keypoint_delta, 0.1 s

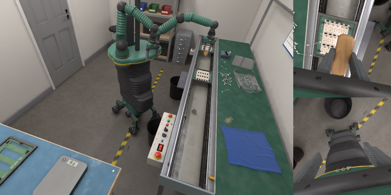R 81 720 1384, 0 100 0, -79 0 -61, 100. L 632 719 1546, 0 100 0, -95 0 33, 35. Base. Camera 1011, 3 66 75, 100 -4 0

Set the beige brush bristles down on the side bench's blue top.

R501500500 L498491500512499496487500504 B500500500
